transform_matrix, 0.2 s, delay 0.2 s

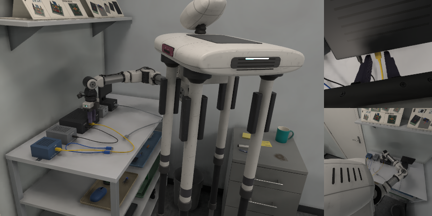R 480 493 63, 0 1 -100, 85 -52 0, 27. Base. Camera -950 537 686, 89 -29 -36, -30 -95 4
matrix: 0.523 0.852 0.003 0.480 0.852 -0.523 0.007 0.493 0.008 -0.001 -1.000 0.063; gripper: 0.027
base: 0.000 0.000 0.000

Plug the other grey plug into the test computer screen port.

matrix: 0.444 0.896 0.001 0.469 0.896 -0.444 0.007 0.477 0.007 -0.002 -1.000 0.082
